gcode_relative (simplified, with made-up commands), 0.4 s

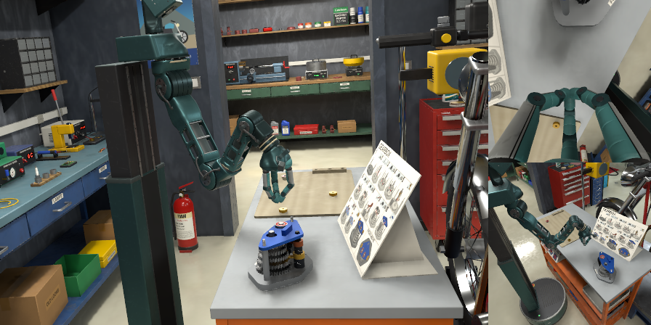R 480 -155 140, 0 -1 -100, -100 2 0, 0, tips 0 -7 152, 6 3 152, -6 3 152. Base. Camera 972 -1595 633, -37 90 -24, 93 36 -9

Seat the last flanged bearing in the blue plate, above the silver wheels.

G91 G1 X-24.0 Y94.6 Z-12.1 A0.1 B0.0 C12.9 S51.5
M100 (thumb) 0.0 -27.8 5.3
M100 (index) 30.7 17.3 9.1
M100 (middle) -30.4 17.3 9.5
